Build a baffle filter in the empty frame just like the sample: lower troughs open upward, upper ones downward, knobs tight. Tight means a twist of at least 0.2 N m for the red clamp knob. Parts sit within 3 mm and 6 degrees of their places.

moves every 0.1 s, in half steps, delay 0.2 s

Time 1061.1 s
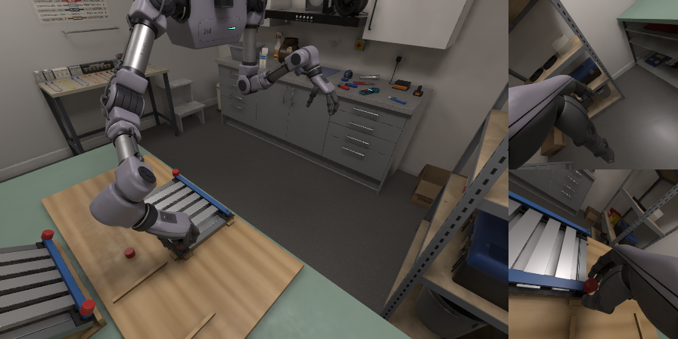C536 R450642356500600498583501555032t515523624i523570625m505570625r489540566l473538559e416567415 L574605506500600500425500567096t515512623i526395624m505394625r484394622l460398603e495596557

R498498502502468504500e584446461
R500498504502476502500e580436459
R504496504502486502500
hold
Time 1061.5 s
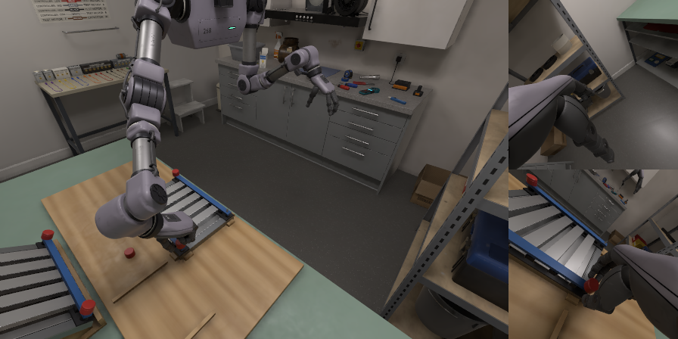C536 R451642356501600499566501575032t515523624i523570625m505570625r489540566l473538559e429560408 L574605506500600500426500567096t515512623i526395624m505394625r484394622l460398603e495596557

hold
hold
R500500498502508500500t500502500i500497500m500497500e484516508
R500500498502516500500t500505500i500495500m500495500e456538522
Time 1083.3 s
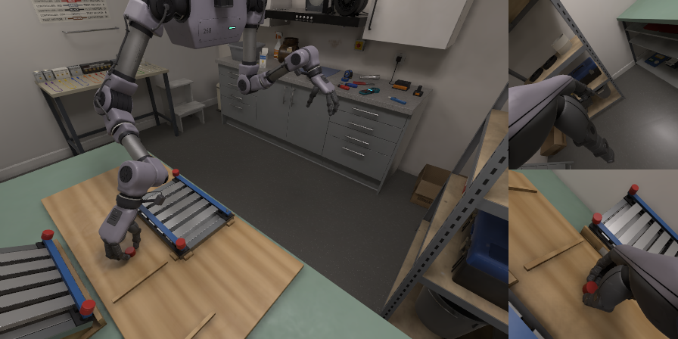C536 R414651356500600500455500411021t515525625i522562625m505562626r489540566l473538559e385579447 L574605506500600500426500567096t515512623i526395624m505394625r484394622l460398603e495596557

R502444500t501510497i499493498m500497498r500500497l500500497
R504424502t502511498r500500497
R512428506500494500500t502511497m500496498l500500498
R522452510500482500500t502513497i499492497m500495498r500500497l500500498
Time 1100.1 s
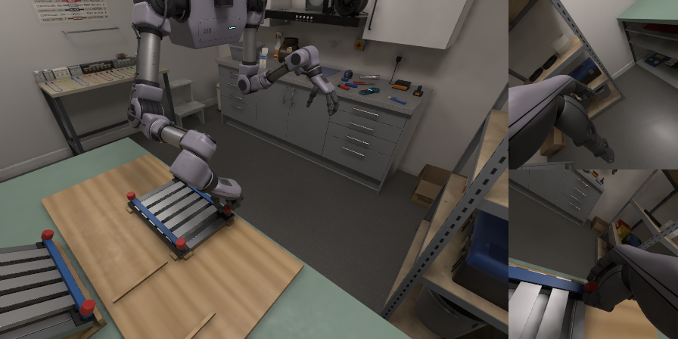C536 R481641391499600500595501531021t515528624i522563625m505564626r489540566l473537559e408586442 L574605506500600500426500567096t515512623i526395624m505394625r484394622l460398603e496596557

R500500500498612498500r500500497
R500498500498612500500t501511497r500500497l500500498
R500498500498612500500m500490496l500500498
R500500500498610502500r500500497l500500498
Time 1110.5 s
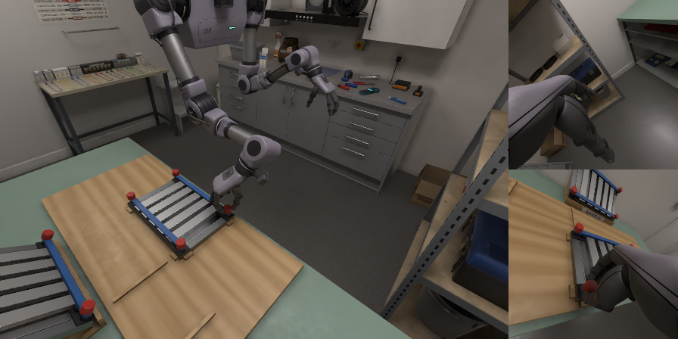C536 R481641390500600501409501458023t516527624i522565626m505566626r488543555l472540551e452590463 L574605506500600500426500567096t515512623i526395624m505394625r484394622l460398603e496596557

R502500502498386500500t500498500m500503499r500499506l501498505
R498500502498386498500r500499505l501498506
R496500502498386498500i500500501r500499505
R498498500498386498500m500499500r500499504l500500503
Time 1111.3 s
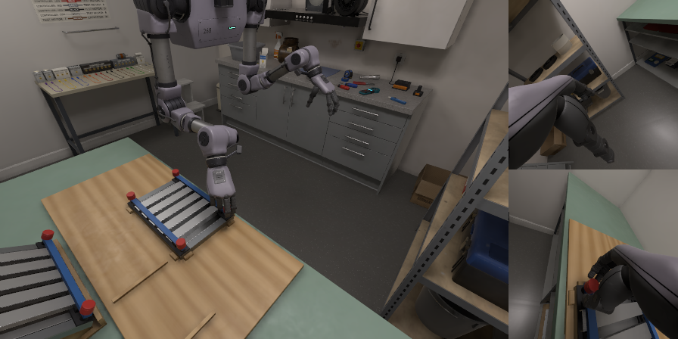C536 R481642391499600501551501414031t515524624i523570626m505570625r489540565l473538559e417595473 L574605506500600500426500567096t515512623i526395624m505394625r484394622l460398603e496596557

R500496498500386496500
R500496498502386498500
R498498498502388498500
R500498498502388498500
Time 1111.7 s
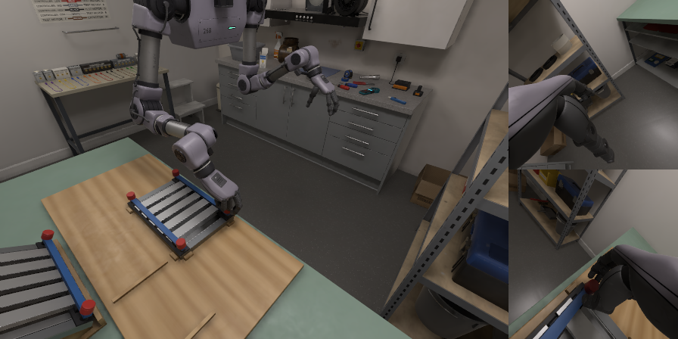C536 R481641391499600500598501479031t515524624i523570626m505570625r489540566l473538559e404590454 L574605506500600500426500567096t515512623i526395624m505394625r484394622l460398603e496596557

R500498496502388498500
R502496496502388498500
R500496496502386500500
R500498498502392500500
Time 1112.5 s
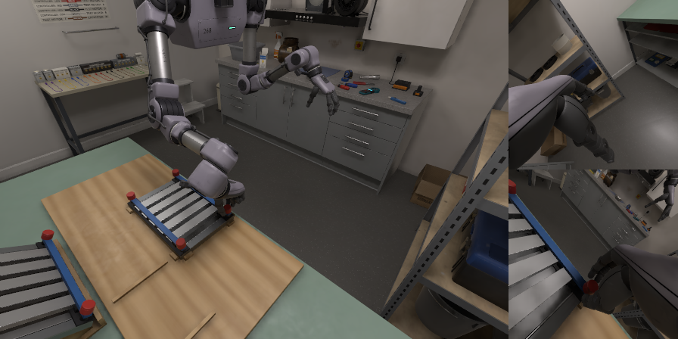C536 R481641390501600500529500596031t515524624i523570626m505570625r489540566l473538559e435582432 L574605506500600500426500567096t515512623i526395624m505394625r484394622l460398603e495596557

R500500500
hold
hold
hold
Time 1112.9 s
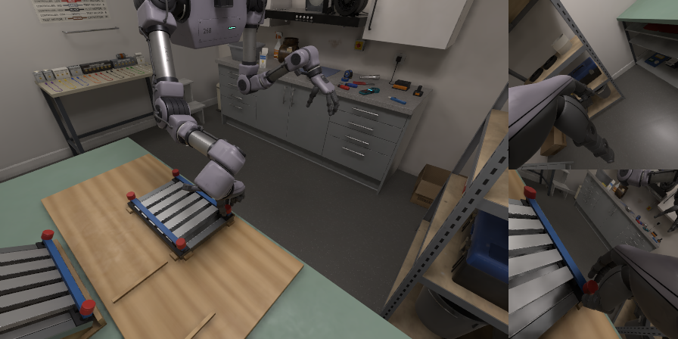C536 R481641390501600501524499597031t515524624i523570626m505570625r489540566l473538559e437581432 L574605506500600500426500567096t515512623i526395624m505394625r484394622l460398603e495596557

R500500500500506500500t500502500i500495499m500497500
R500500500498518500500t500504500i499494499m500495500
R498500500498554500500
R498502502500592500500t499503500i500496500m500495500
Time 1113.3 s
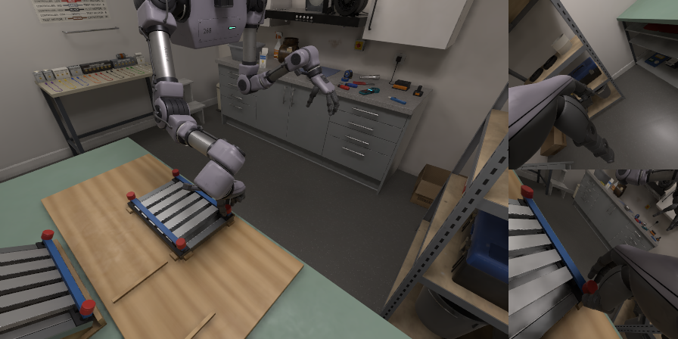C536 R481641390500600500530500596026t516526624i522566625m505567625r489540566l473538559e435582432 L574605506500600500426500567096t515512623i526395624m505394625r484394622l460398603e496596557

R496502502502610500500t500498500m500495500
R500500502500612498500t500499500i500501500m500499500
R500500500500612498500t501505499i500500499m500498498l500500499
R500500502500612498500t501511498i500497499m500496498r500500497l500500497
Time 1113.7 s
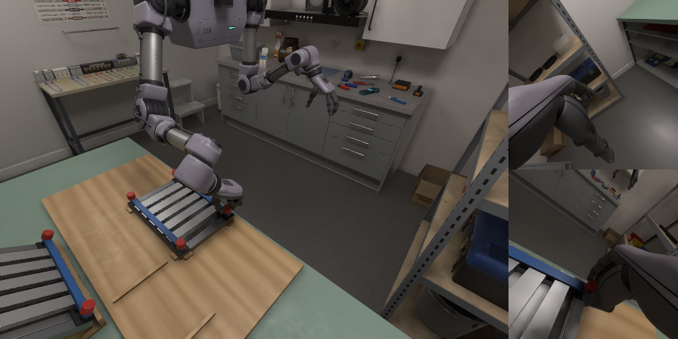C536 R481641390499600500587501550023t515526624i522564625m505564626r489540566l473538559e413585439 L574605506500600500426500567096t515512623i526395624m505394625r484394622l460398603e496596557

R500500500498614498500t501513497i500495499m500493497
R502500502498610498500r500500497l500500498
R502498502498610498500t501511497i500494498m500492497r500500497l500500498
R500498502498610500500m500491497l500500498
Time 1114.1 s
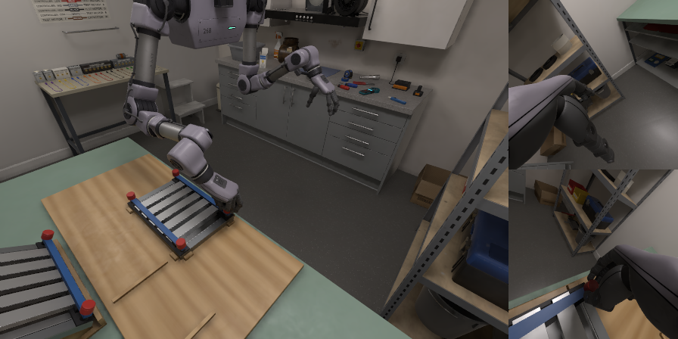C536 R481641390500600501595501468019t515530624i522563625m505565625r489540563l473538556e404590456 L574605506500600500426500567096t515512623i526395624m505394625r484394622l460398603e496596557

R500500500498612502500r500500497l500500498
R500500500498612502500r500501497l500501498
R500500502498612502500
R500500500498610502500i499493499r500501498l500501498
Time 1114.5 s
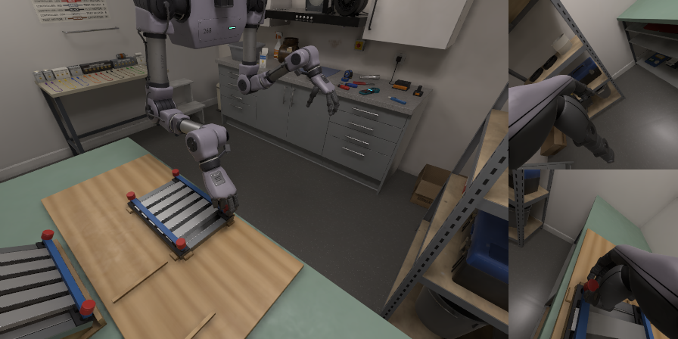C536 R481641390501600501540501408018t515531623i522564624m505564625r489540559l473538554e419595474 L574605506500600500425500567096t515512623i526395624m505394625r484394622l460398603e495596557

R500500502500612504500
R500500502500612504500
R500500502500612502500r500501499l500501499
R500500502500614502500
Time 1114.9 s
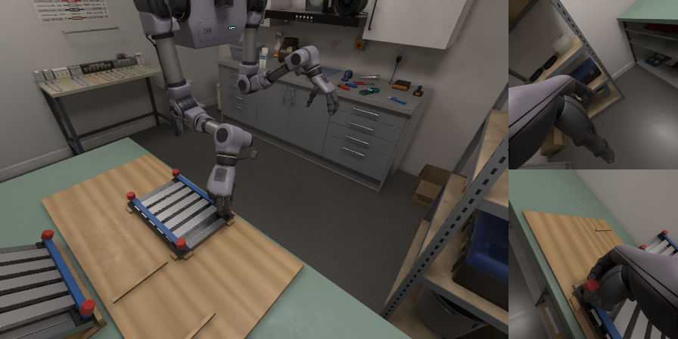C536 R481641390501600501469501405018t515531624i522564625m505564625r488541557l473539552e434595477 L574605506500600500426500567096t515512623i526395624m505394625r484394622l460398603e495596557

R500500502502614502500
R500500502502608502500
R498500502502592504500
R500498504504566502500
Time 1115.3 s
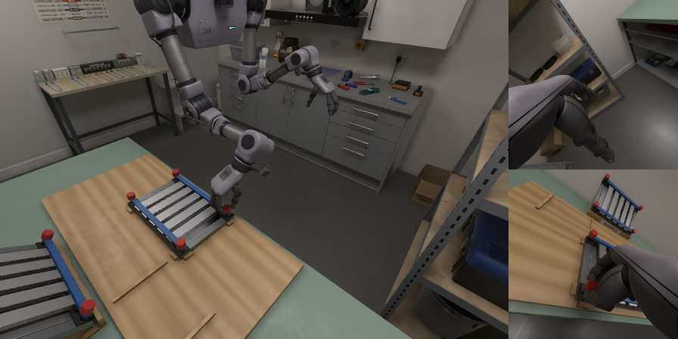C536 R481641389502600499409501459018t516531624i522564625m505564625r488542556l472540551e450591466 L574605506500600500426500567096t515512623i526395624m505394625r484394622l460398603e495596557

R500498504502538502500
hold
R500500504502502500500
hold
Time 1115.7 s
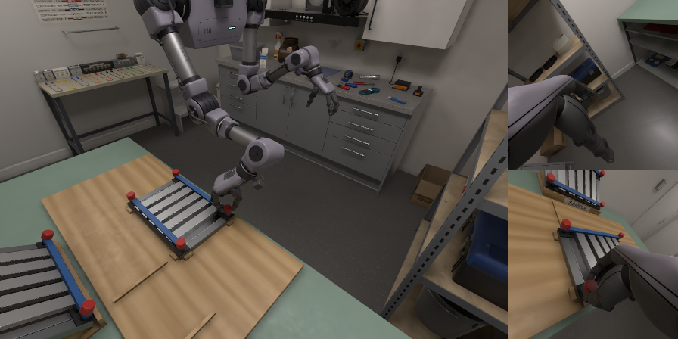C536 R481641389500600499400500500018t516530624i522563625m505563625r488542556l472540551e458585454 L574605506500600500426500567096t515512623i526395624m505394625r484394622l460398603e495596557

Rm500494498r500501500
R500500502500500500500
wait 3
R500500504502496500500t500509498i500494498m500494498
R500500504502494500500t500504499i500498499m500498499
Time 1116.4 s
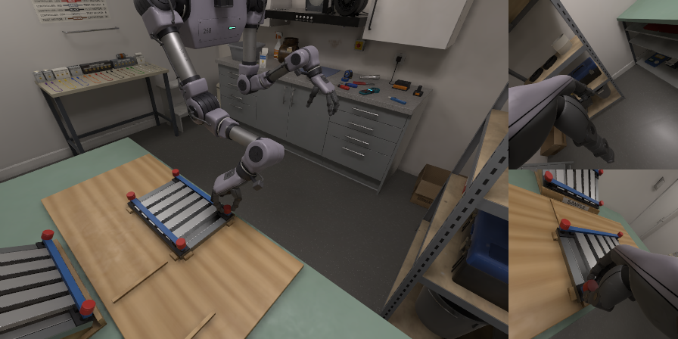C536 R481641389500600499400500501018t516530624i522563625m505563625r488543556l472540551e458585454 L574605506500600500426500567096t515512623i526395624m505394625r484394622l460398603e496596557

R502500504502488500500t500500499i500501500m500501500
R502500504500476500500t500499500
R502502504500442500500m500501500
R502502504500408500500t500499500i500501500m500501500
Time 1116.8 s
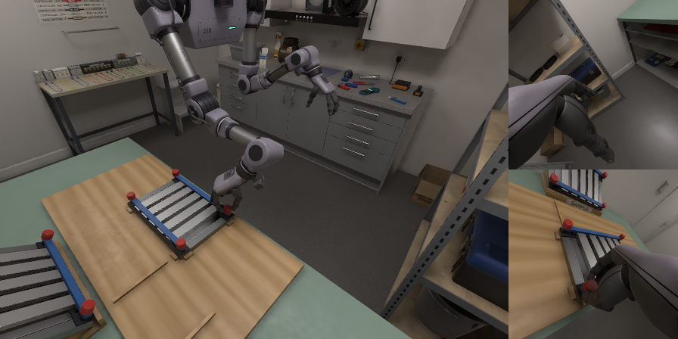C536 R481641390500600500400500491021t516529624i522565625m505565626r488543556l472540551e457586456 L574605506500600500426500567096t515512623i526395624m505394625r484394622l460398603e495596557

R500500502500390500500t500498500i500501500m500502500
R500500502498386500500t500496500i500503500m500504500
R500500502498384500500t500498500i500503499
R500500502498388498500i500501500
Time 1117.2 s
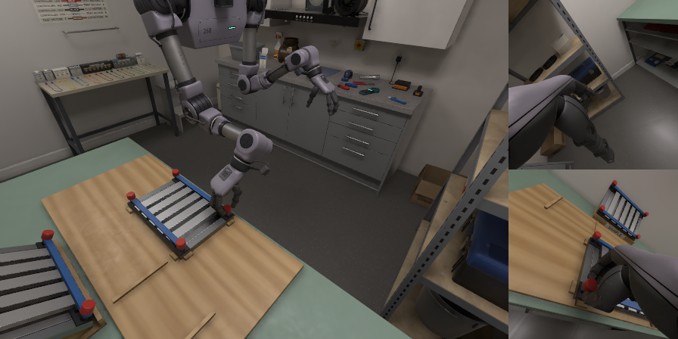C536 R481641390500600501426501433025t516527624i522567626m505567626r488543556l472540551e449591467 L574605506500600500426500567096t515512623i526395624m505394625r484394622l460398603e496596557

R500498500498388498500i500501500m500501500r500499501l500499501
R498496500498388498500t499499500r500499505l500499504
R498498500498388498500r500497507l501498505
R496498500498388498500t499498501r500498507l500498505
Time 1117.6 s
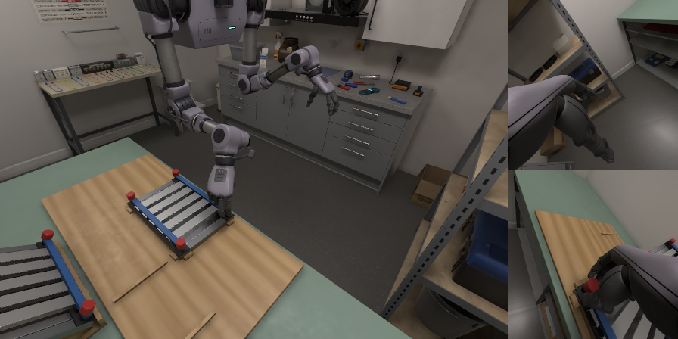C536 R481641391500600501511501401029t516525624i523570625m505570626r488542558l473539553e427596477 L574605506500600500426500567096t515512623i526395624m505394625r484394622l460398603e496596557

R498498500498388498500l500499504
R498496498500386498500r500500503l500500503
R498496498500386498500
R500496496500388498500
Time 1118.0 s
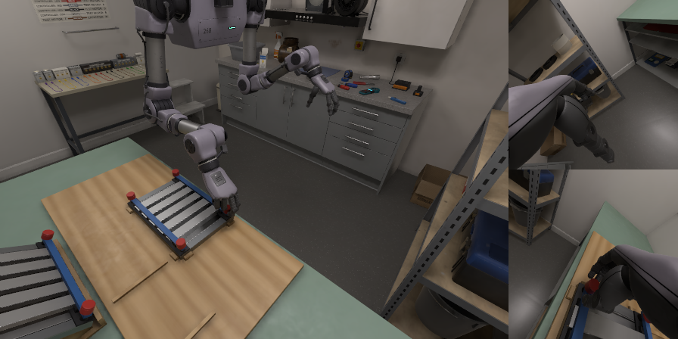C536 R481642391499600500575501433032t515523625i523570625m505570626r489540565l473537558e412594470 L574605506500600500426500567096t515512623i526395624m505394625r484394622l460398603e496596557

R498498498502388498500
R500496498502386498500
R500496496502388498500
R500498496502388498500
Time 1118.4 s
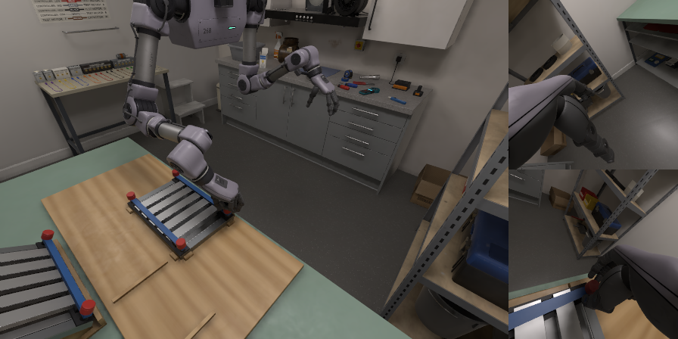C536 R480641391499600500598501521032t515523625i523570625m505570626r489540566l473538559e407587444 L574605506500600500426500567096t515512623i526395624m505394625r484394622l460398603e495596557

R500498496502386498500
R502498498502392500500
R504498500500414500500
R502498500500440500500
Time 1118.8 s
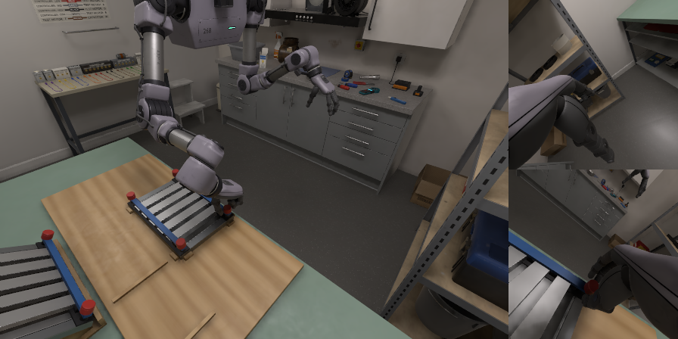C536 R480641390500600500550500587032t515523625i523570625m505570626r489540566l473538559e428583433 L574605506500600500425500567096t515512623i526395624m505394625r484394622l460398603e495596557

R498498500500466502500
hold
hold
hold
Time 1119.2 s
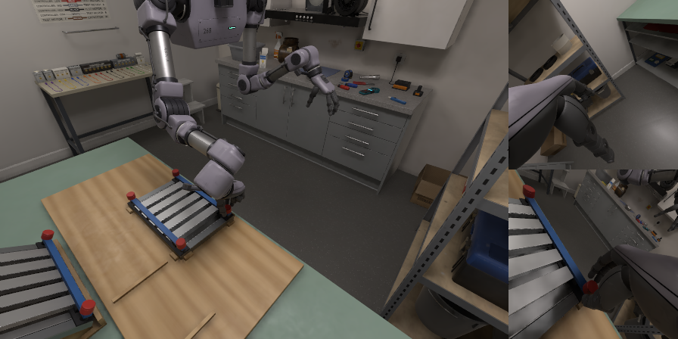C536 R481641390500600500524500597032t515523625i523570625m505570626r489540566l473538559e437581432 L574605506500600500426500567096t515512623i526395624m505394625r484394622l460398603e495596557

hold
R500500500500506500500t500503500i500498500m500497500
R500500500500518500500t500506500i499495500m500494500
R498502500500554500500t500506500i499495500m500494500
R498502500500592500500t500506500i499494500m500494500
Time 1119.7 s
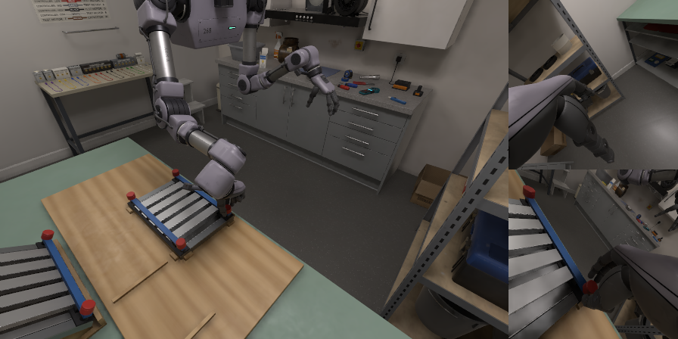C536 R481641390500600500525500597030t515524625i523570625m505569626r489540566l473538559e437581432 L574605506500600500426500567096t515512623i526395624m505394625r484394622l460398603e495596557

R498502502500608500500t500500499i499494500m500494500
R500500504500612498500t501502499i500498500m500497499
R500500504500612498500t502508498i500497499m500495498r500500499l500500499
R498500502500614498500t502516496i500496498m500495497r500500497l500500497
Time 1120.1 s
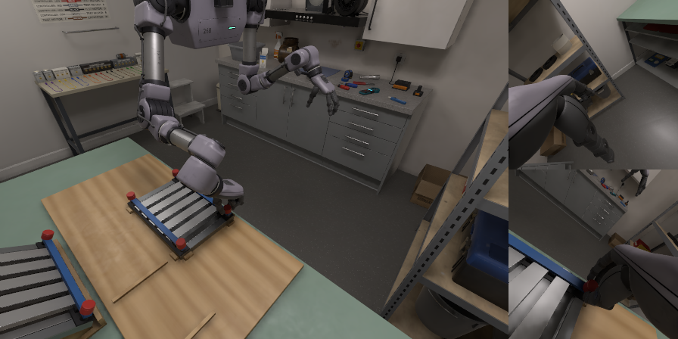C536 R481641390499600500581501559021t514527625i522563626m505563627r489540566l473538559e414585439 L574605506500600500426500567096t515512623i526395624m505394625r484394622l460398603e496596557

R500500502500612498500t502517496i500494498m500492496
R500500502498610498500t502515496m500491496r500500497l500500498
R502500502498610498500r500500497l500500498
R502500502498612500500l500500498
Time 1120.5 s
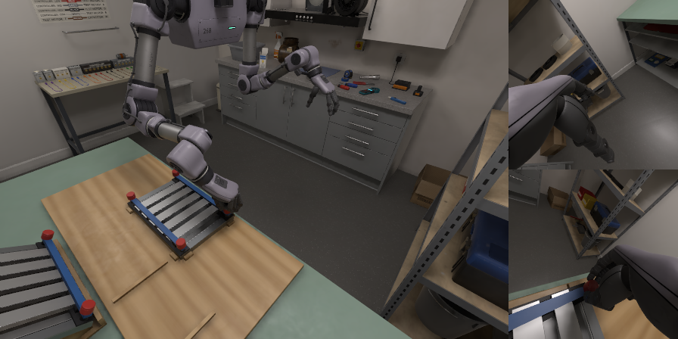C536 R481641390499600501598501479019t514530624i522564625m505564626r489540563l473538557e404590456 L574605506500600500426500567096t515512623i526395624m505394625r484394622l460398603e496596557

R502500502498614502500r500500497l500500498
R502500502498614502500
R500500502498612502500i499493498m500490496r500501497l500501498
R500500502498612502500
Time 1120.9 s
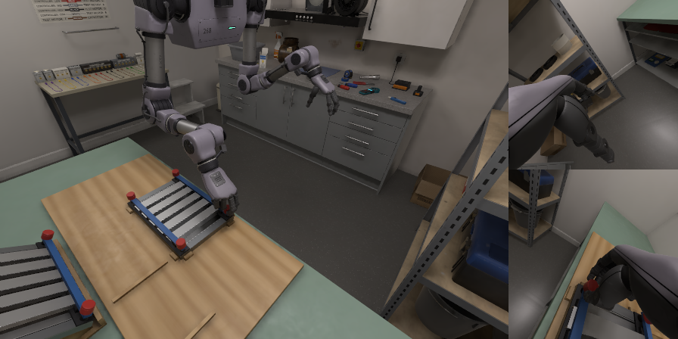C536 R481641390501600502550501414018t515531624i522564626m505564626r489540560l473538554e419595474 L574605506500600500426500567096t515512623i526395624m505394625r484394622l460398603e495596557

R502500502498614502500
R502500502500612504500t501513496r500501498l500501498
R500500502500612504500
R500500502500614502500
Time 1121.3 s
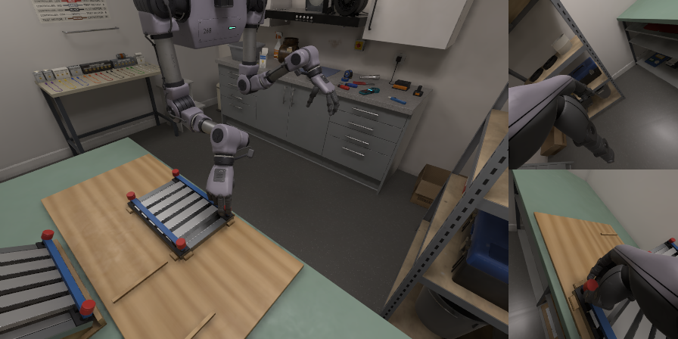C536 R481641390501600500470501405018t515531624i522564626m505564626r488541557l473539552e438595476 L574605506500600500426500567096t515512623i526395624m505394625r484394622l460398603e495596557

R500500502502610502500
R500500502502608502500
R500500502502594502500
R500498502502566502500
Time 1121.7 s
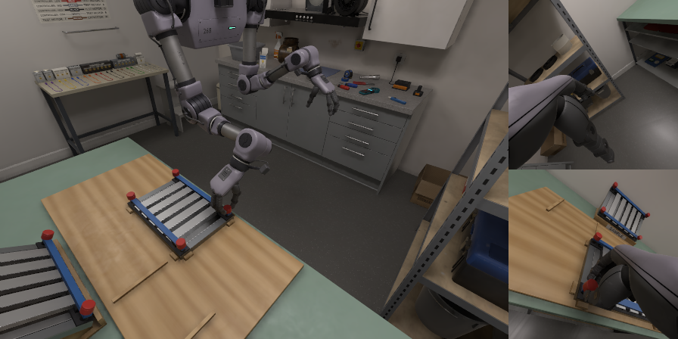C536 R481641390501600500409501459018t515531624i522564626m505564626r488542556l472539551e454589461 L574605506500600500426500567096t515512623i526395624m505394625r484394622l460398603e495596557

R500498502502538502500
Rt500511497m500492497r500501500l500501500
Rt500512497
Rt500513496m500491496
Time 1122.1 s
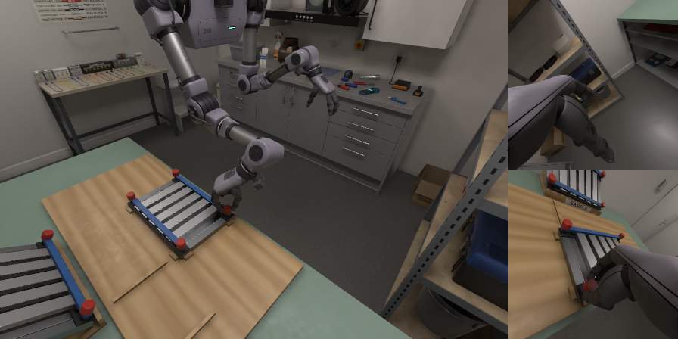C536 R481641389500600499400500499018t515530624i522564626m505563626r488542556l472539551e458586454 L574605506500600500426500567096t515512623i526395624m505394625r484394622l460398603e495596557

R500500502500500500500
hold
hold
hold
R500500502502496500500t500511497m500493497
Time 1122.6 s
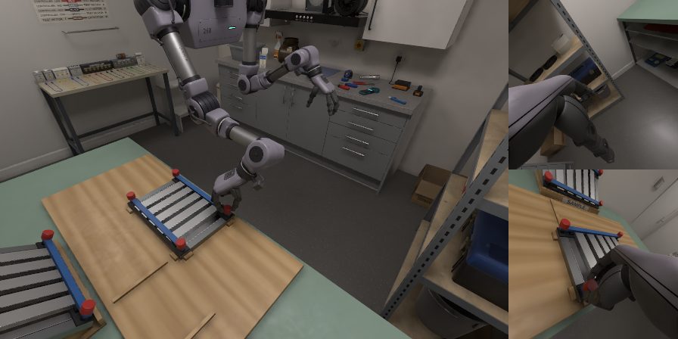C536 R481641389500600499400500501018t515530624i522564626m505563626r488543556l472540551e458585454 L574605506500600500426500567096t515512623i526395624m505394625r484394622l460398603e495596557

R500500502502494500500t500505499i500497499m500497499
R500500504502488500500t500499500i500501500m500501500
R502500504500476500500
R502502502500442498500i500501500m500501500
R502502502500406498500t500499500m500501500
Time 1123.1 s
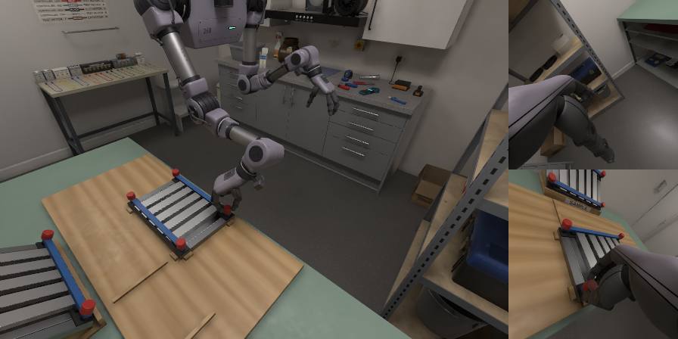C536 R481641390500600500400500494021t516529624i522565626m505564626r488543556l472540551e457586456 L574605506500600500426500567096t515512623i526395624m505394625r484394622l460398603e496596557

R500500502500390500500t500497500i500501500m500502500
R500498502498386500500t500495500i500504500m500506500r500499502l500499502
R502498502498388500500i500504499m500505499r500498506l500499504
R498500502498386500500i500503499r500497507l500499504
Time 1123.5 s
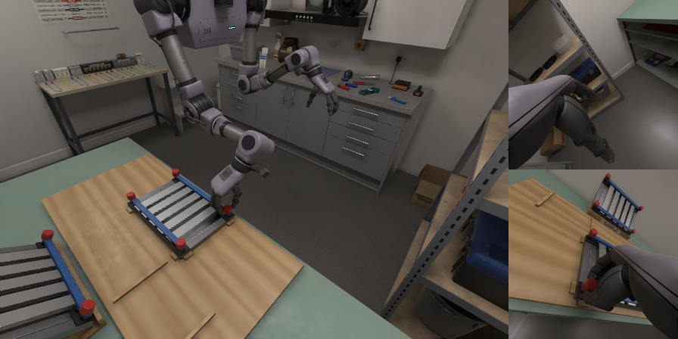C536 R481641390500600502425501433025t515527624i522568626m505566626r488543556l472540551e445593471 L574605506500600500426500567096t515512623i526395624m505394625r484394622l460398603e496596557

R498500500498388498500i500501500r500498506l500499505
R498498500498386498500i500499500m500499500r500499504l500499504
R498498500498386498500m500499500r500500503l500499503
R498498500498386498500l500499502
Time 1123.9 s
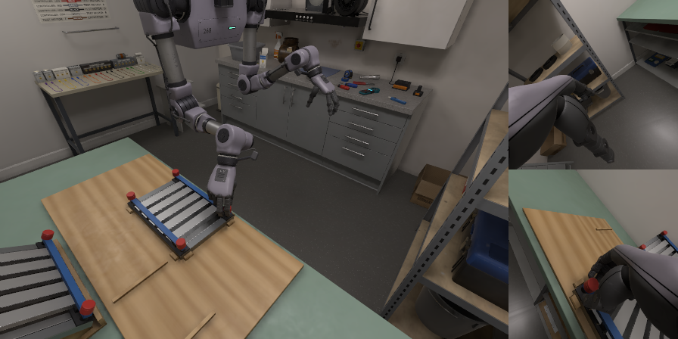C536 R481642391499600501500501400032t515524624i523571625m505571625r489540564l473539557e427596477 L574605506500600500426500567096t515512623i526395624m505394625r484394622l460398603e496596557

R498496498500388496500
R498496498500388496500
R498496498500388498500
R498498498500388498500
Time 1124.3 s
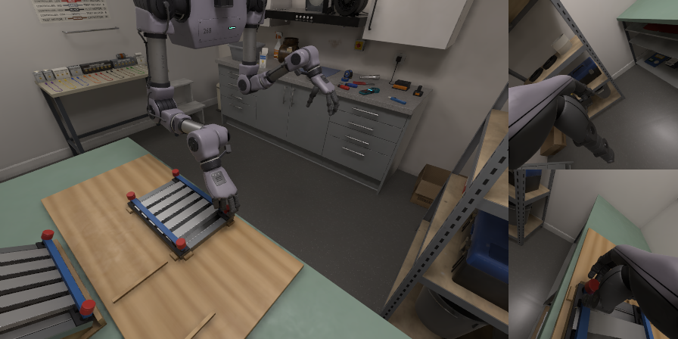C536 R481642391499600501568501426031t515524624i523570625m505570625r489540566l473537559e412594469 L574605507500600500426500567096t515512623i526395624m505394625r484394622l460398603e496596557

R498498496502388498500
R500496496502388498500
R500496498502388498500
R500498498502388498500
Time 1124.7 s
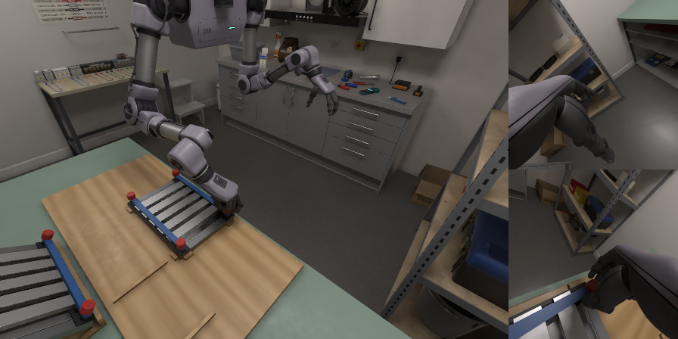C536 R480642391499600500600501500031t515524624i523570625m505570625r489540566l473537559e404588449 L574605506500600500426500567096t515512623i526395624m505394625r484394622l460398603e496596557

R500498496502388498500
R502496496502390500500
R502496498500410500500
R504498502502438502500
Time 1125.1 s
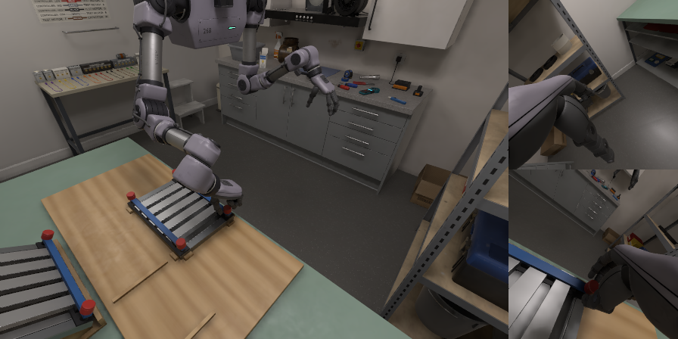C536 R480642390500600500567500574031t515524624i523570625m505570625r489540566l473537559e421584435 L574605506500600500425500567096t515512623i526395624m505394625r484394622l460398603e495596557

R500500502502468502500
hold
hold
hold
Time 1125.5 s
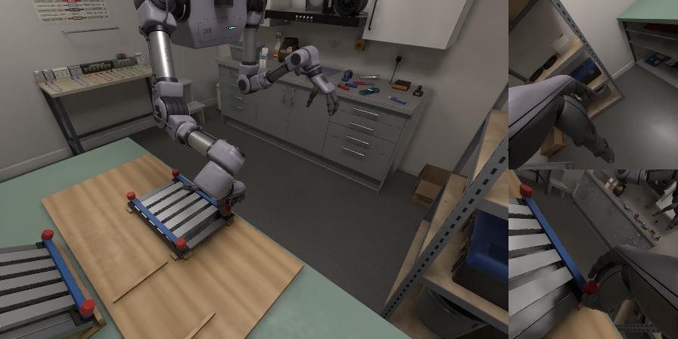C536 R481641390501600501524499597031t515524624i523570625m505570625r489540566l473537559e437581432 L574605506500600500426500567096t515512623i526395624m505394625r484394622l460398603e495596557

R502500498498506500500t500501500i500499500m500499500
R502500498498518500500t500505500i500496500m500496500
R500500498500554502500m500496500
R498502500500590500500t500504500i500496500m500496500
